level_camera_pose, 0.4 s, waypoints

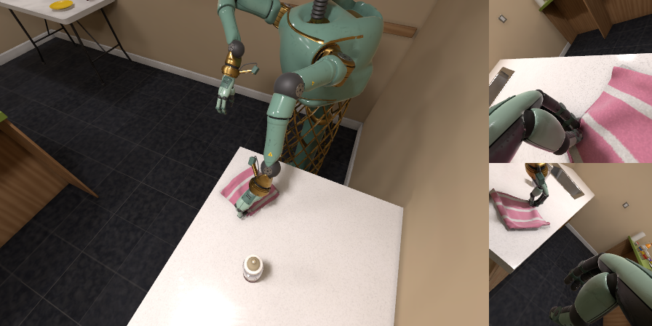R -66 581 662, 0 100 0, -51 0 -86, 36, tips 13 15 104, 18 64 105, 3 64 105. L 2 702 302, 6 100 7, 74 -9 67, 0, tips 13 -35 102, 17 -46 104, 3 -45 103. Camera 714, 0 82 57, 100 0 0
R483645415500600500449500414036t500500500i500500500m500500500 L501676325506600507574491567000t500500500i500500500m500500500

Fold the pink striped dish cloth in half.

R483645415500600500449500414037t499499500 L501672326506600507574491567000t501486494i500510496m501503499
